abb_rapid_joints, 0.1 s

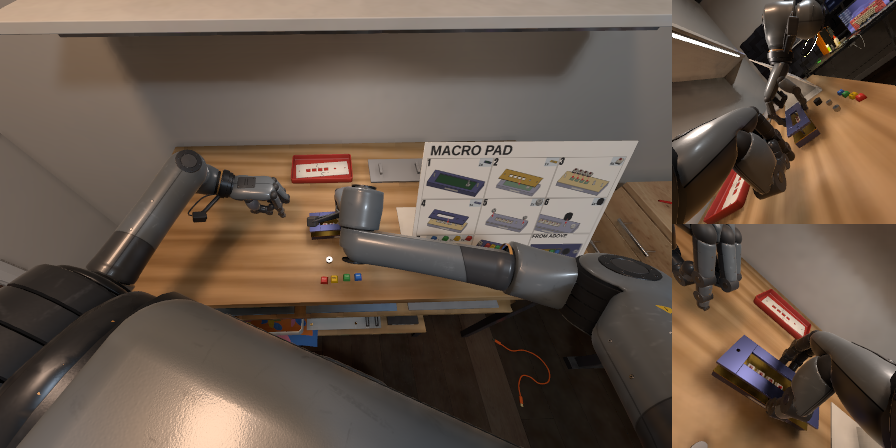R joints 61 22 -86 103 23 -70 79, 480 151 48, 3 0 -100, 90 44 3, 54, tips 17 12 124, 27 82 125, 6 82 124, -14 43 56. L joints -16 41 15 114 99 -72 -64, 436 308 55, 19 -36 -91, -43 80 -41, 0, tips 23 -44 80, 23 -47 124, 6 -44 75, -13 -40 67. Torso joints 632. Head 22 56. Camera 116 27 595, 52 21 -83, 37 -93 0
T_ROB_R: MoveAbsJ [61.4,22.2,-85.8,102.9,22.5,-69.6,78.8], vmax, fine, tool0;
T_ROB_R: g_MoveTo 53.6;
T_ROB_R: Set_thumb [16.9,12.1,123.8];
T_ROB_R: Set_index [26.8,82.2,124.6];
T_ROB_R: Set_middle [5.6,82.1,124.5];
T_ROB_R: Set_ring [-13.6,43.2,56.2];
T_ROB_L: MoveAbsJ [-16.2,41.5,14.9,114.4,98.7,-71.6,-63.8], vmax, fine, tool0;
T_ROB_L: g_MoveTo 0.0;
T_ROB_L: Set_thumb [23.5,-44.2,80.4];
T_ROB_L: Set_index [23.5,-46.8,123.7];
T_ROB_L: Set_middle [5.6,-43.9,74.8];
T_ROB_L: Set_ring [-13.1,-39.9,67.0];
Set_torso [632.3];
Set_head [21.9,56.0];

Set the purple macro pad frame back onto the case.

T_ROB_R: MoveAbsJ [61.3,22.5,-85.8,103.2,22.5,-69.5,78.7], vmax, fine, tool0;
T_ROB_R: g_MoveTo 38.6;
T_ROB_R: Set_thumb [17.8,22.7,123.0];
T_ROB_R: Set_index [26.9,77.0,124.3];
T_ROB_R: Set_middle [5.6,75.8,123.4];
T_ROB_R: Set_ring [-13.4,43.3,56.2];
T_ROB_L: Set_thumb [23.5,-44.3,80.3];
T_ROB_L: Set_index [23.5,-46.4,123.8];
T_ROB_L: Set_middle [5.6,-44.1,75.6];
T_ROB_L: Set_ring [-13.0,-39.9,66.9];
